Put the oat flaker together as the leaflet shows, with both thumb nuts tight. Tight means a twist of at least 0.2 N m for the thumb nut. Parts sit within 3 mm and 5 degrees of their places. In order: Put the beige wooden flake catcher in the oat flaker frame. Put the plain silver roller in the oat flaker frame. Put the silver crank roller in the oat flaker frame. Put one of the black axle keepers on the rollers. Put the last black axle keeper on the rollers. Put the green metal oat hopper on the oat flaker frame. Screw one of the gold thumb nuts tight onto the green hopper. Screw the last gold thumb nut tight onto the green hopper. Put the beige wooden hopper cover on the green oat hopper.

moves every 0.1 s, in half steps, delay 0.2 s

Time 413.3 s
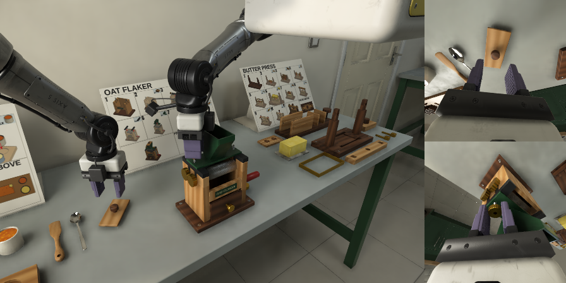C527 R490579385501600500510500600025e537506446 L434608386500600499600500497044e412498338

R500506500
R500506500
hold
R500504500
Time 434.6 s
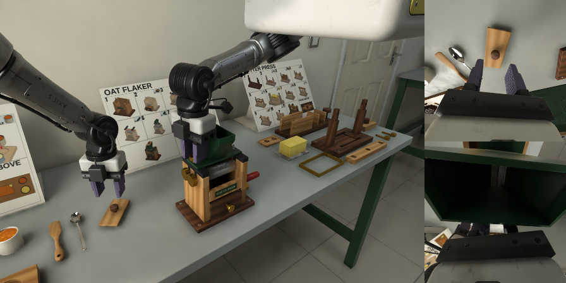C527 R490581385499600499571500429025e546521443 L434608385500600499600500497044e412498338

R500502500500588500500
R500502500500588500500
R500500500499590502500
R500500500499590502500
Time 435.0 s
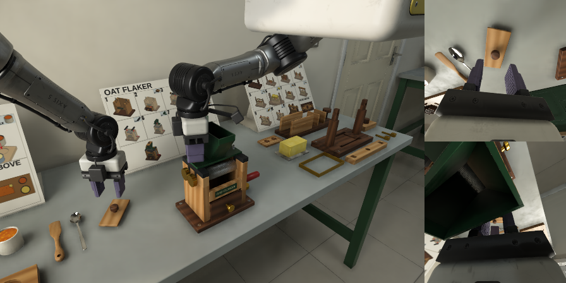C527 R490581385499600500503500400025e552531438 L434608386500600499600500497044e412498338

R500502500500590500500
R499502502498588499500
R499502502500580500500
R499500502500564500500
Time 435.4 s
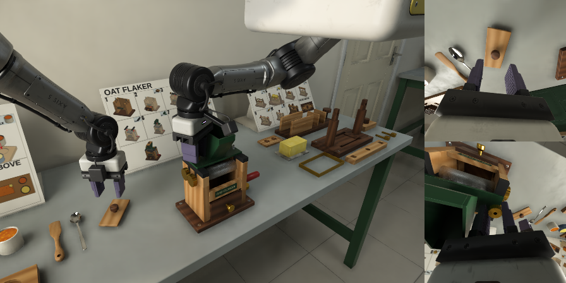C527 R490581385499600501447500415025e556537433 L434608385500600499600500497044e412498338

R499500502500542500500
R499500502500518500500
hold
hold
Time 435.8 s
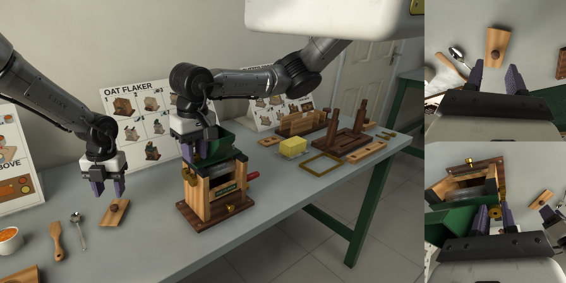C527 R490581385499600501417500444025e559542428 L434608385500600499600500497044e412498338

R499500502500498500507
hold
hold
hold
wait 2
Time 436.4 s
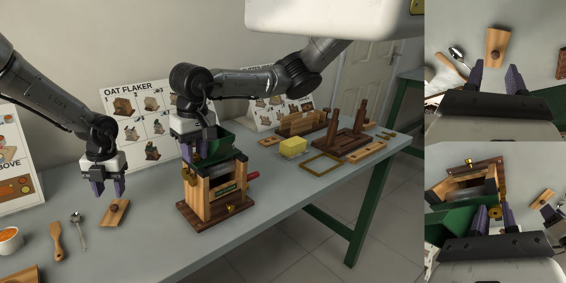C527 R489581385499600501417500444032e559542428 L434608386500600499600500497044e412498338

R501498498
R501490498e494494508
R500484500e490488515
R499486502e489484517
R500492500500490500500e484476523
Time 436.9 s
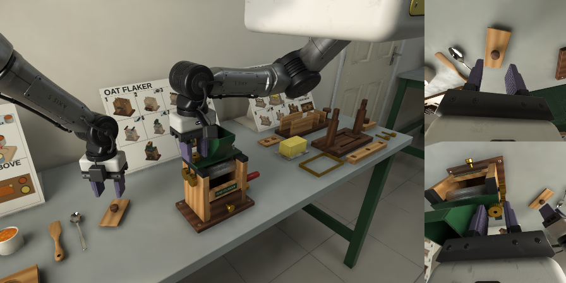C527 R490580385499600501417500444032e558542428 L434608386500600499600500497044e412498338

R500498500500470500500e477462535
R500500500500444500500
R500500500500418500500
R501500498500402500500
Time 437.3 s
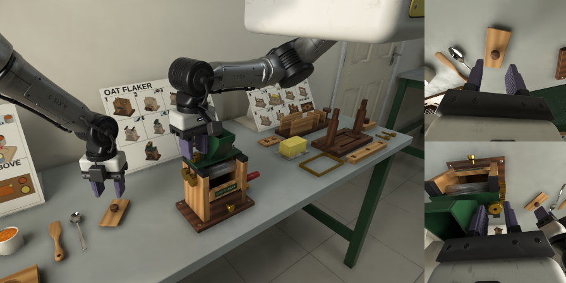C527 R490579385499600501427500431032e555536434 L434608386500600499600500497044e412498338

R500498500500398500500
R499498502500396500500
R500500500498396499500
R500500500498396499500e480464516
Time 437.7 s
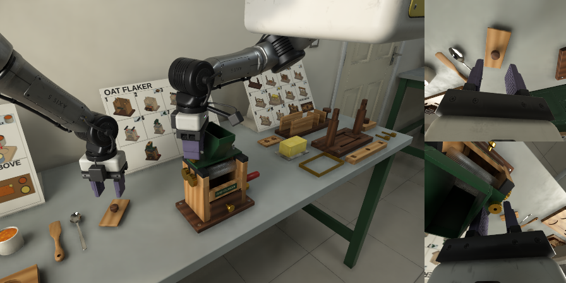C527 R490579385499600500501500400032e548525441 L434608386500600499600500497044e412498338

R500500500500396500500
R500500500500396500500
R500500500500396500500
R500500500500396500500
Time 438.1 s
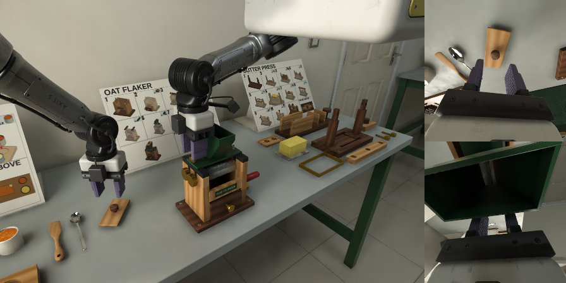C527 R490579385499600499564500424032e545519444 L434608386500600499600500497044e412498338

R499498497500396500500
R498498499498396499500
R500500500498396499500
R502500501500396500500
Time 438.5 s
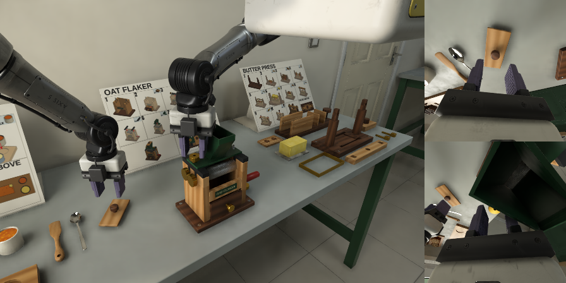C527 R490579384500600499600500501032e538507446 L434608386500600499600500497044e412498338

R500500500500396500500
R500500500500396500500
R500498500500396500500
R500498500500396500500
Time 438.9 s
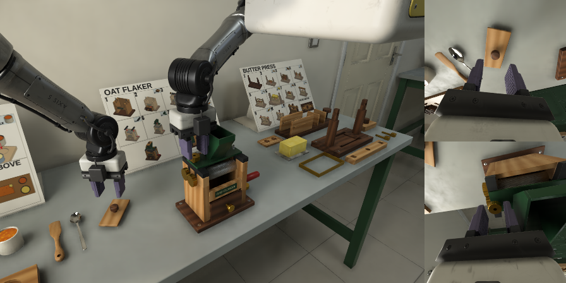C527 R490579385501600499577500564032e534501446 L434608386500600499600500497044e412498338

R500500500500396500500
R500500500500396500500e487480494
R499500502501396498500e498498499
R500500500500406500500
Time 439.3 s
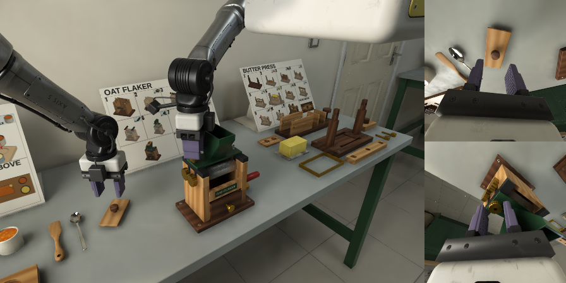C527 R490579385501600500499500600032e529492444 L434608386500600499600500497044e412498338

R500500500500426500500
R500500500500452500500
R500500500500478500500
R500502500
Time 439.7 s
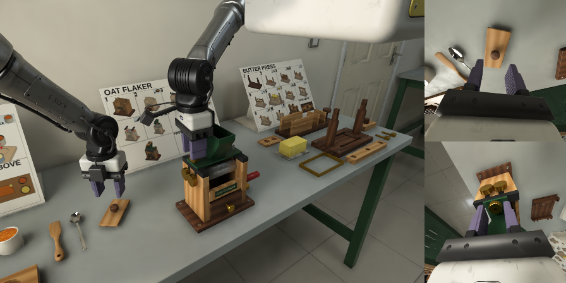C527 R490579385501600501446500584032e528490443 L434608386500600499600500497044e412498338

R500506500
R500510500
R500512500
R500510500
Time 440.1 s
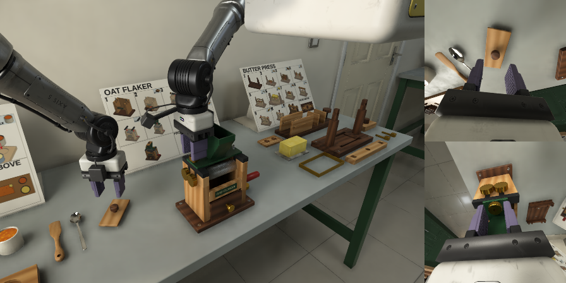C527 R490580385501600501444500583032e528491443 L434608386500600499600500497044e412498338

hold
hold
R500500500500500500497
hold
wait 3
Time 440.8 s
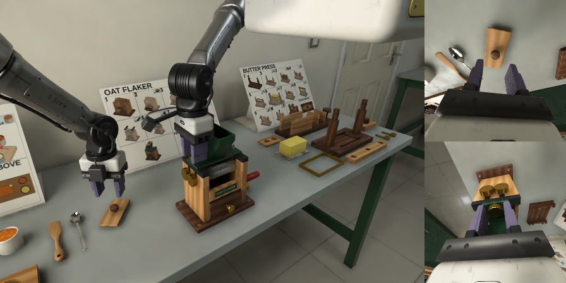C527 R490581385501600501444500583032e528492443 L434608386500600499600500497044e412498338

R500500500500500500497
hold
R500500500500500500497
hold
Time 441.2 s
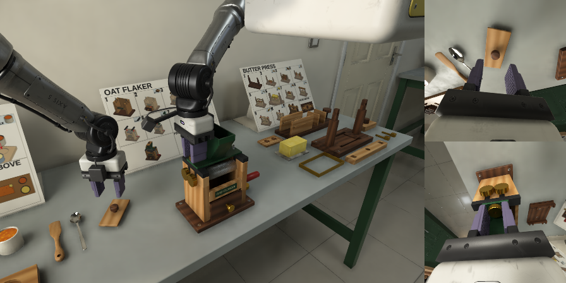C527 R490581385501600501444500583026e528492443 L434608386500600499600500497044e412498338

R500500500500500500497
hold
R500500500500500500497
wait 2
R500500500500508500500
R500500500500526500500
R500502500500548500500
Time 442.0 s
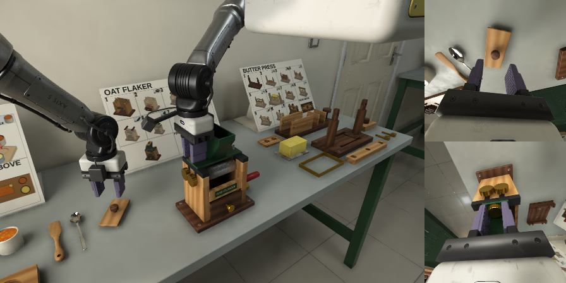C527 R490581385501600501444500583025e528492443 L434608386500600499600500497044e412498338

R500502500500570500500
R500502500500584500500
R500502500500590500500
R500502500500590500500
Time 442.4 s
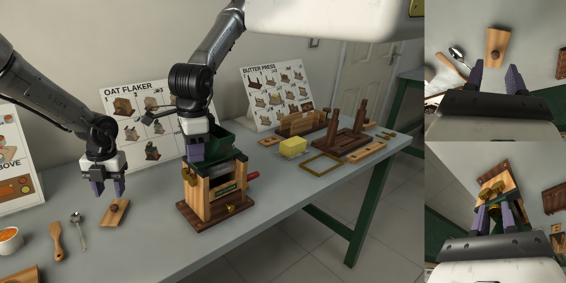C527 R490581385501600500491500600025e530496444 L434608386500600499600500497044e412498338

R500502500500590500500
R500500500500590500500
R500500500500590500500
R500502500500590500500
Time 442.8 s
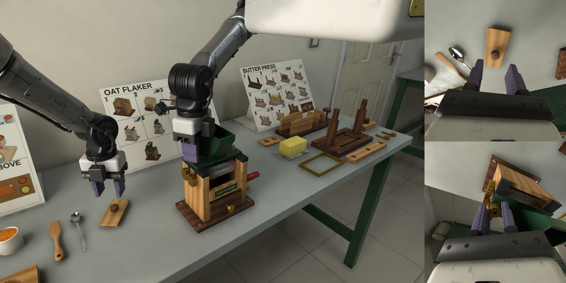C527 R490581385501600500548500588025e533501445 L434608386500600499600500497044e412498338

R500502500500590500500
R500502500500590500500
R500502500499588502500
R500500500499588502500
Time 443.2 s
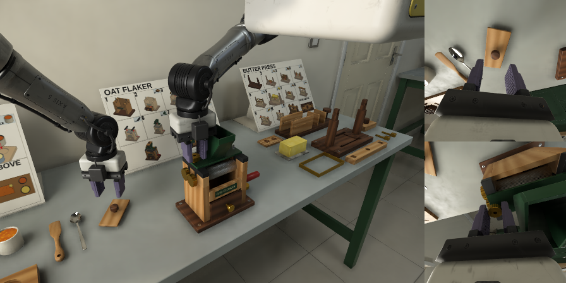C527 R490581385501600500595499530025e539510445 L434608386500600499600500497044e412498338

R500500500500590500500
R500502500500590500500
R500502500500588500500
R500502500500590500500
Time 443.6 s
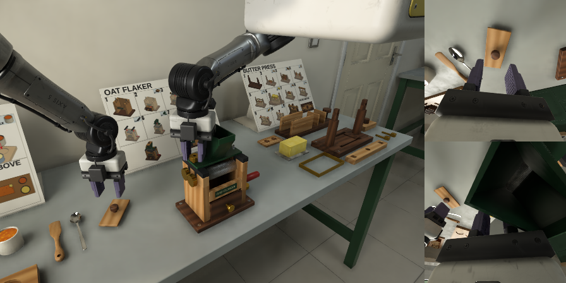C527 R490581385500600499594500465025e544518444 L434608386500600499600500497044e412498338

R500500500500590500500
R500500500499590502500
R500502500499588502500
R500502500500588500500
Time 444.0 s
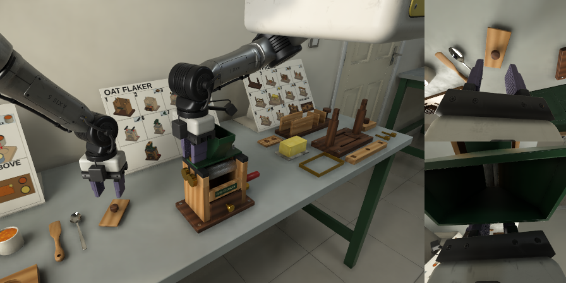C527 R490581385499600500551500414025e549526441 L434608385500600499600500497044e412498338

R500500500498590499500
R500500500500590500500
R500502500500588500500
R500502500500588500500
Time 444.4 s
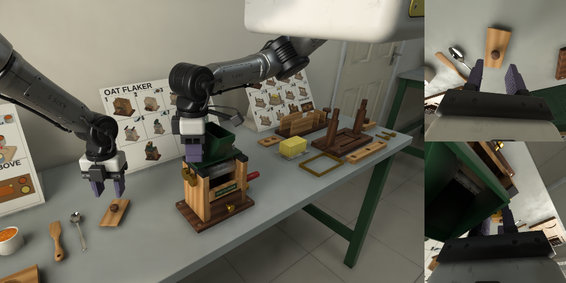C527 R490581385499600500494500400025e552532437 L434608385500600499600500497044e412498338

R500502500500590500500
R500502500500582500500
R500500500500564500500
R500500500500540500500
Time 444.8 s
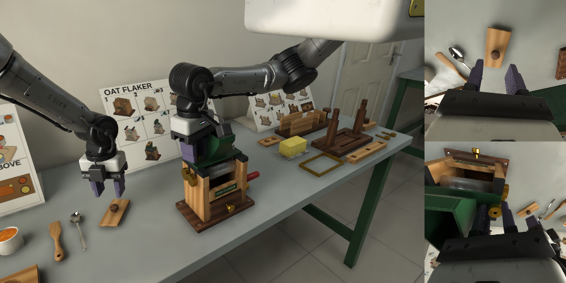C527 R490581385499600501429500430025e558541429 L434608385500600499600500497044e412498338

R500500500500518500500
hold
hold
R500500500500500500507
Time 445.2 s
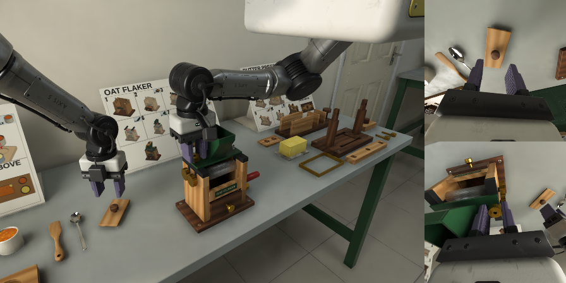C527 R490581385499600501417500444025e559543427 L434608386500600499600500497044e412498338

hold
hold
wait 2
R500494500
R500488500e494488513
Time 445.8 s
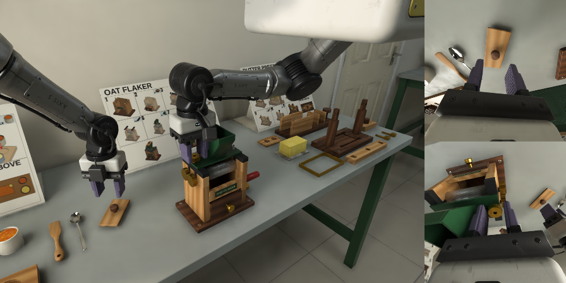C527 R490581385499600501417500444032e559543427 L434608386500600499600500497044e412498338

R500486500
R499490502500496500500e489482519
R500496500500480500500e480466534
R500498500500458500500e476458539
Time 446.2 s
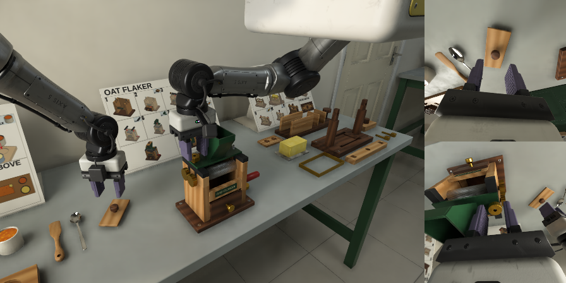C527 R490579385499600501417500444032e557541430 L434608386500600499600500497044e412498338

R500500500500430500500
R501500498498408499500
R500500500498398499500
R499500502500396500500
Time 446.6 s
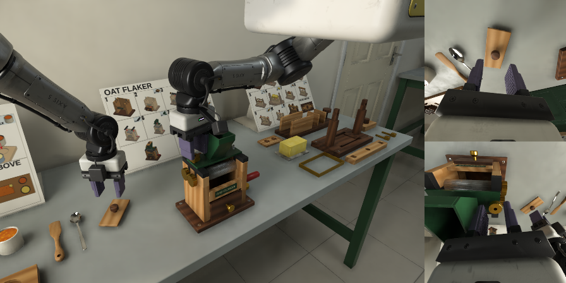C527 R490579385499600501438500421032e553534436 L434608386500600499600500497044e412498338

R500500500500396500500
R500498500500396500500
R500498500500396500500e483466515
R500500500498396499500
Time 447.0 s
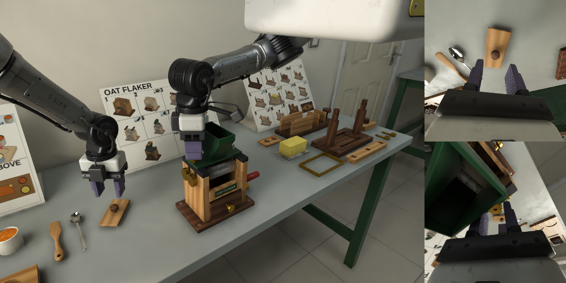C527 R490579385499600500521500402032e546522443 L434608386500600499600500497044e412498338

R501500498498396499500
R499498502500396500500
R500500500500396500500
R500500500500396500500
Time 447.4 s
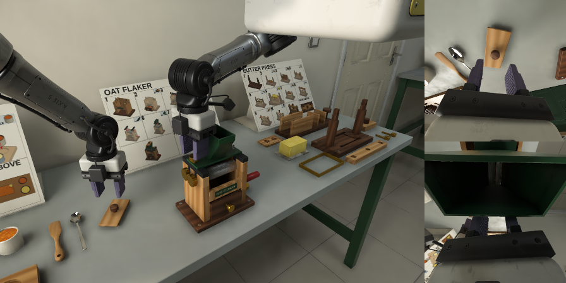C527 R490579385500600499584500446032e542513445 L434608386500600499600500497044e412498338

R500500500500396500500
R500500500498396499500
R500500500498396499500
R500498500500396500500
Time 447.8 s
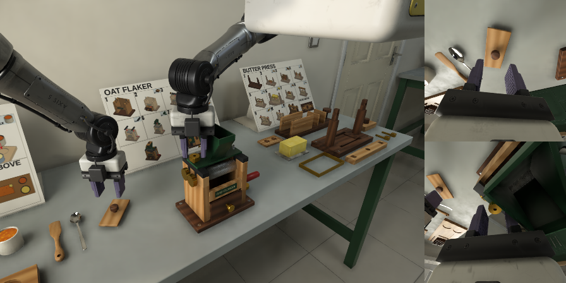C527 R490579385500600499599500511032e538507446 L434608386500600499600500497044e412498338

R500498500500396500500
R500500500500396500500
R499500502500396500500
R500500500500396500500
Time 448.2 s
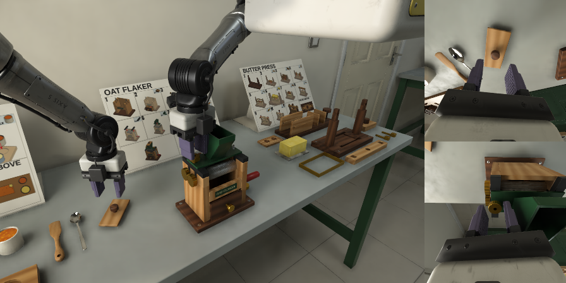C527 R490579385501600499562500578032e533498445 L434608386500600499600500497044e412498338

R500500500500396500500e489486495
R500500500500400500500e498500499
R500500500500416500500
R500500500500438500500
